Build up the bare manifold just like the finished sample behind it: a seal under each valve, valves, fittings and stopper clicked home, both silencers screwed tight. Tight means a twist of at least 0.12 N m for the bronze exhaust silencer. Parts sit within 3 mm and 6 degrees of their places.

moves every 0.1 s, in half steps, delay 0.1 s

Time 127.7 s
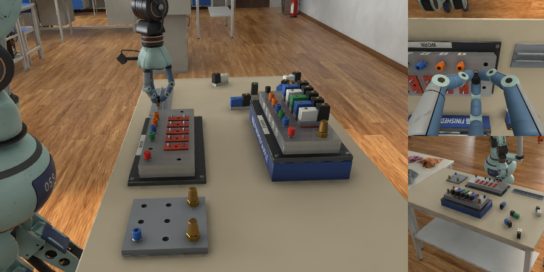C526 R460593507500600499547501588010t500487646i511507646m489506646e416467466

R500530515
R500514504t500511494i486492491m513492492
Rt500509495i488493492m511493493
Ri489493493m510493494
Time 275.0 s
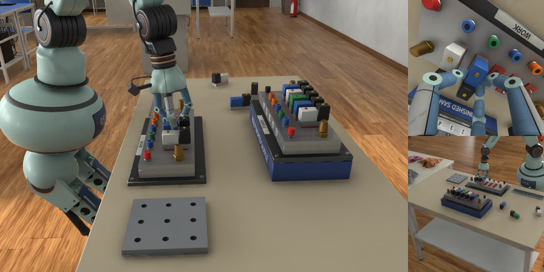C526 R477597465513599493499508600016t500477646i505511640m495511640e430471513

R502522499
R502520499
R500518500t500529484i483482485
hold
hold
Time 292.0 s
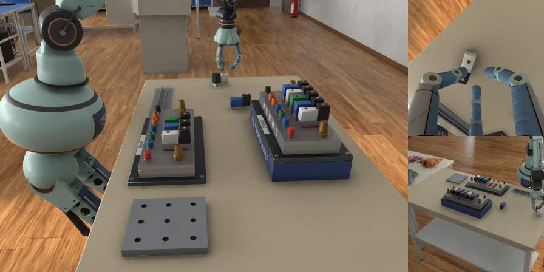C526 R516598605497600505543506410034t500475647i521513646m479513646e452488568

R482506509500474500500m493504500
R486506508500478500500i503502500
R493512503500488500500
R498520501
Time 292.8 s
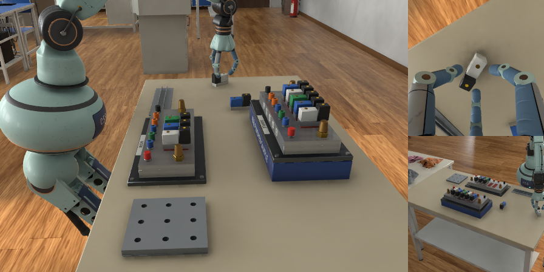C526 R512605607496600505560506420052t500466647i529517647m471517646e454491570

R500518500
R500506500
hold
hold
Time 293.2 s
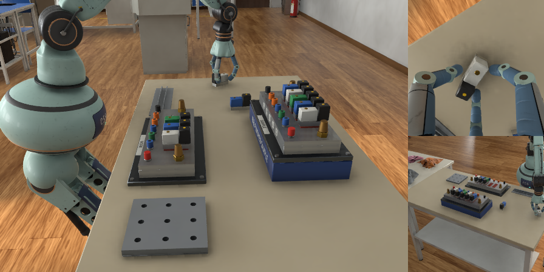C526 R512610607496600505560506420052t500466647i529517647m471517646e455493571

Rt500512500i489494500m510494500
hold
Rt500513500i489493500m510494500
Rt500503498i497498498m503498498
Rt500513493i486491491m514491492
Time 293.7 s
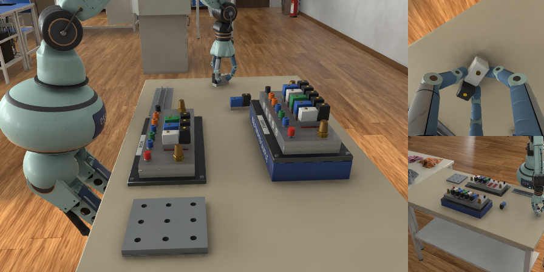C526 R512610607496600505560506420033t500476648i520513647m479513647e455493571

R500500500500498500500t500523486i474483481m526484482
Rt500528484i471481478m529481479
Ri478482482m522483483
Rt500529484i482482484m517482485
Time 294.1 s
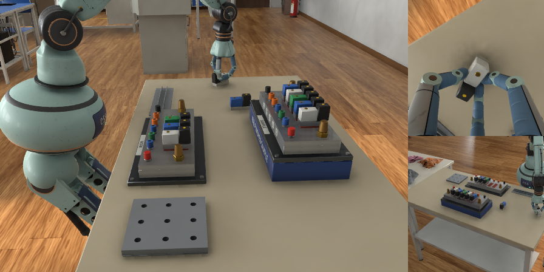C526 R512610607496600505560506420016t500477646i506511640m494511640e455493571

hold
hold
hold
R500490500
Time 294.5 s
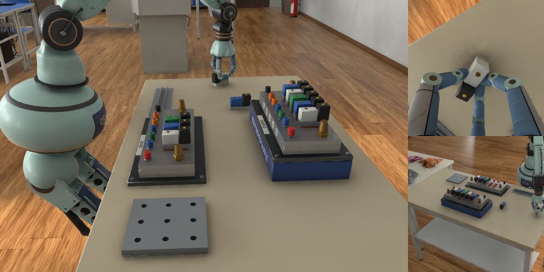C526 R512610607496600505560506420016t500477646i505511640m494511640e455493571

R500472500
R499448498500496500500
R497426493500488500500
R493414477499474498500
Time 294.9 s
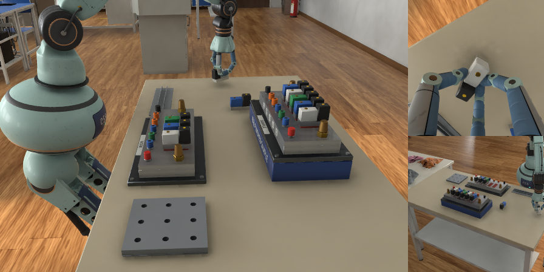C526 R512604607496600505561506421016t500477646i505511640m494511640e453490570

R486416456499456498500
R481430432499444498500
R475454413499440498500
R471474402498438496500
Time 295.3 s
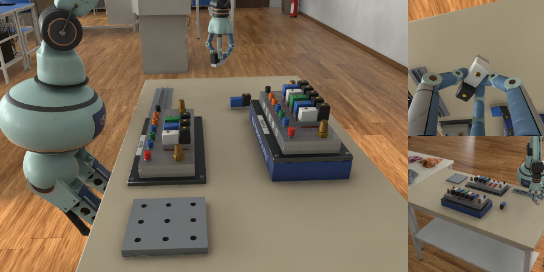C526 R509586597497600504582504443016t500477646i505511640m494511640e444478563

R469490398498440496500
R468498396497438499500
R468500396497438499500
R468500396497440499500
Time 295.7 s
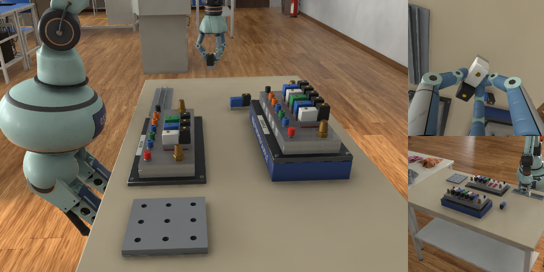C526 R503583575499600502599501486016t500477646i505511640m494511640e436470553

R469498398496442500500
R468498396496440500500
R468500396496438500500
R468500396496440500500
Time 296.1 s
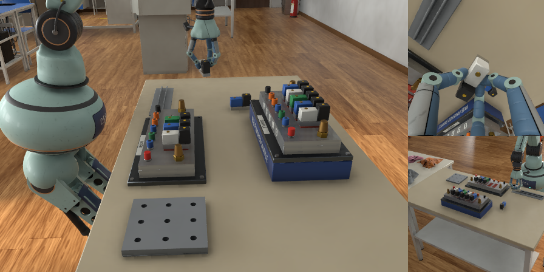C526 R496583552500600500595500532016t500477646i505511640m494511640e429465545

R471500397496440500500
R468500396496440500500
R468500396496440500500
R468500396494438500500
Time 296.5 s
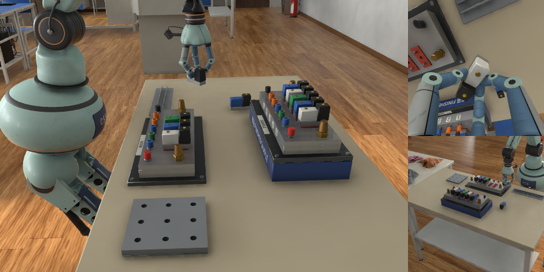C526 R489583530501600498571500571016t500477646i505511640m494511640e423463539

R470500396494438500500
R470502396494440500500
R470506396494440502500
R471516402494446502500
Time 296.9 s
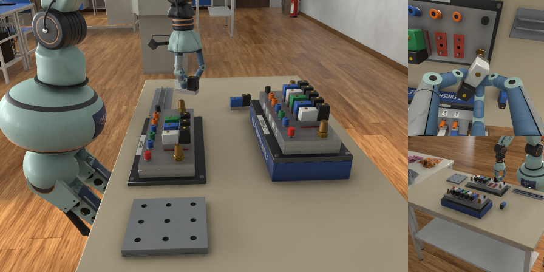C526 R482583507503600496532502595016t500477646i505511640m494511640e421462534

R476530415494456500500
R484540440496470500500
R492542471
R498532490498498501500
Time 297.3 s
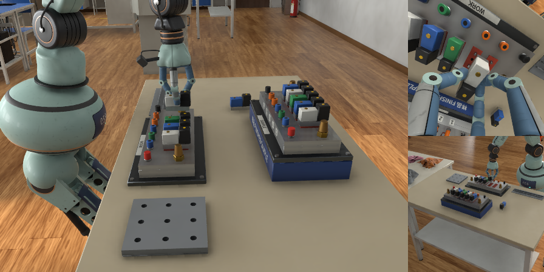C526 R477589489504600495498505600016t500477646i505511640m494511640e424465527

R499516498
R500504500498500501500
hold
hold
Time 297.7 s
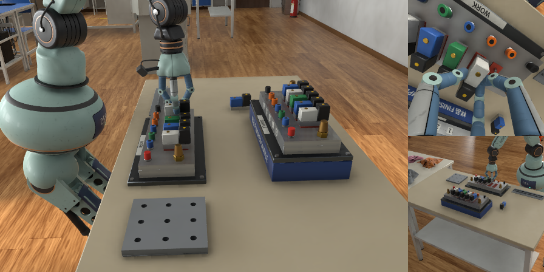C526 R476593487504600494497506600016t500477646i505511640m494511640e427466525

R502504499500498500500
R504508498501494497500
R502510499t500528485m517482484
R499510498
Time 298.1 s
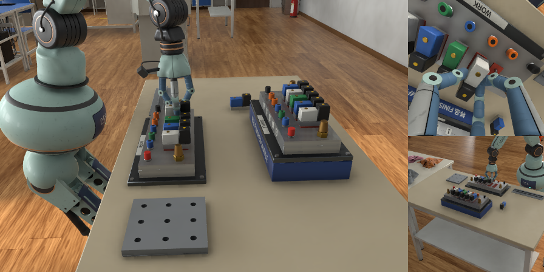C526 R477594487504600495495506600016t500477646i505511640m494511640e428467524

R500508500
R500508500
hold
hold
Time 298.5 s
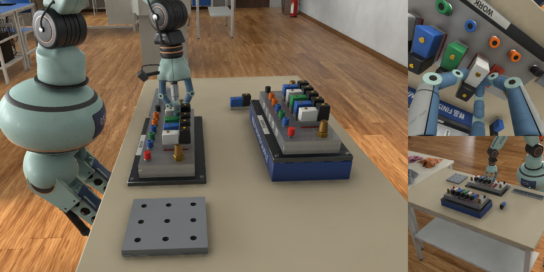C526 R477596487505600495495506600016t500477646i505511640m494511640e429467524

hold
R500504500
hold
R500506500
R500510500
R500516500
R500520500
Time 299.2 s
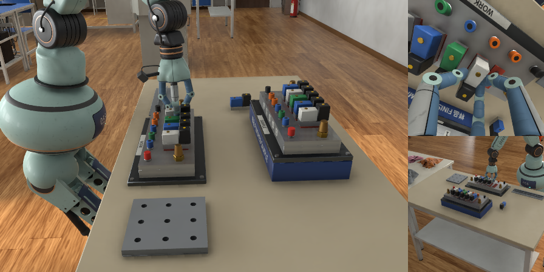C526 R477597487505600494495506600016t500477646i505511640m494511640e429468523

R500520500
R500518500501500502500
R500516500
Rm517483486
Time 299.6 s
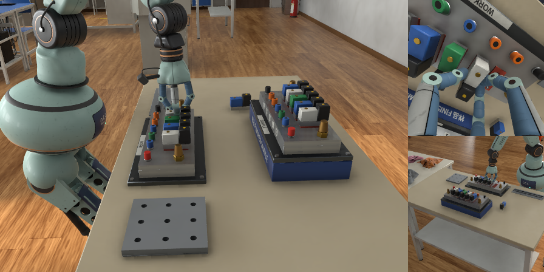C526 R477598487505600494495506600016t500477646i505511640m494511640e430468523

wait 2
R500506500
R500498500
R500496500
Rm517482485
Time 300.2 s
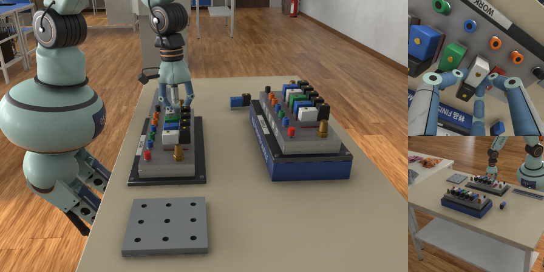C526 R477598487505600494495506600016t500477646i505511641m494511640e430468523

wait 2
R500498500t500515494i490490493m509491494
Rt500501500i499500500m501500500
R500494500t500498500i502501500m498501500
R500490500
R500482500
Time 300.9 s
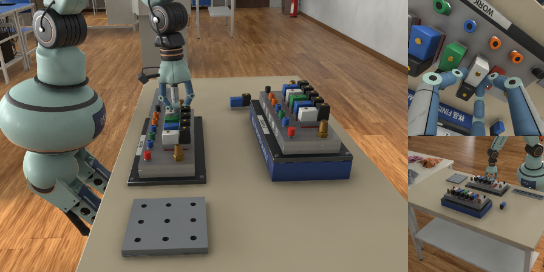C526 R477598487504600495495506600019t500475646i506512642m493512641e430468523

R501474502
R504462505
R512454513
R530458535t500501500i507501503m494500503
